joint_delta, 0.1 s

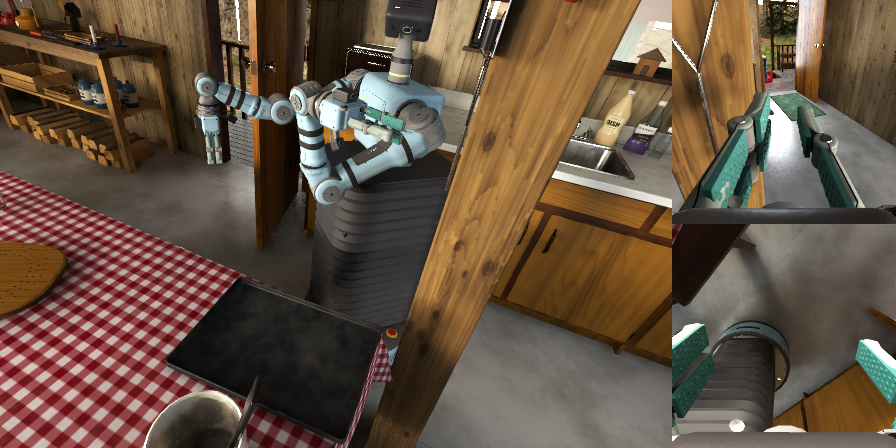R joints 70 0 45 0 -115 0, 553 -212 167, 0 0 -100, 0 -100 0, 120. L joints 53 -5 117 -118 -92 10, 264 404 475, -42 91 0, 91 42 0, 24. Torso joints 290. Camera 600 954 698, -34 -75 -57, -93 35 10

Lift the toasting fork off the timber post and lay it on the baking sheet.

R499500502500500500500 L487529519481487482500
